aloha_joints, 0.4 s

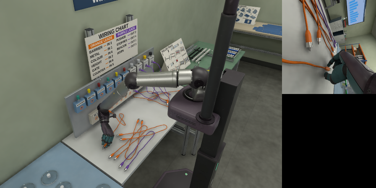R joints -27 98 -12 43 -118 -80 -12, 478 339 14, 0 58 -82, -99 13 9, 11, tips 13 29 124, 15 65 125, 6 44 75, -10 40 66, -22 39 60. Torso joints 931. Base. Camera -252 930 1055, 49 -66 -58, -81 -59 0
[-0.477, 1.704, -0.216, 0.754, -2.064, -1.400, -0.215, 0.11, 0.013, 0.029, 0.124, 0.015, 0.065, 0.125, 0.006, 0.044, 0.075, -0.010, 0.040, 0.066, -0.022, 0.039, 0.060, 0.931, 0.000, 0.000, 0.000]

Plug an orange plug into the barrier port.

[-0.476, 1.721, -0.217, 0.732, -2.063, -1.397, -0.208, 0.13, 0.016, 0.028, 0.125, 0.015, 0.065, 0.125, 0.006, 0.044, 0.075, -0.010, 0.040, 0.066, -0.021, 0.039, 0.060, 0.930, 0.000, 0.000, 0.000]
